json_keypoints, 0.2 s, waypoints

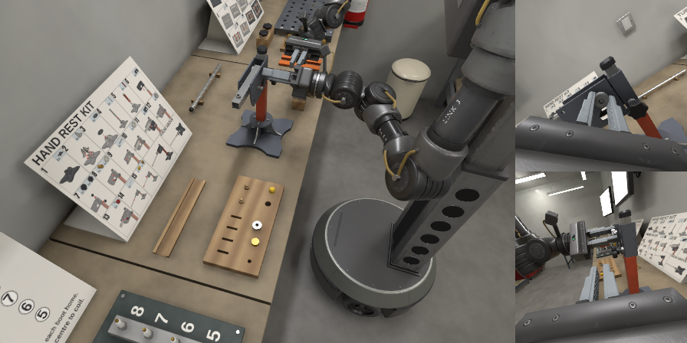R 468 -9 226, 1 100 0, 100 -1 1, 10. L 511 128 267, 100 -1 -1, -1 -68 -73, 22. Base. Camera 295 856 771, 20 -61 -77, -95 -33 1
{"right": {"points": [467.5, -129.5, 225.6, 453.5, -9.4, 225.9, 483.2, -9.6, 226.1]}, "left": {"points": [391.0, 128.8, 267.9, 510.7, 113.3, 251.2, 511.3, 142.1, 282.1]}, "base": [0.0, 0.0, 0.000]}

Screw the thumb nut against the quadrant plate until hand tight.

{"right": {"points": [467.5, -129.7, 225.5, 453.5, -9.6, 225.9, 483.3, -9.8, 226.1]}, "left": {"points": [391.2, 128.4, 269.4, 511.0, 119.8, 252.0, 511.4, 135.5, 285.0]}}
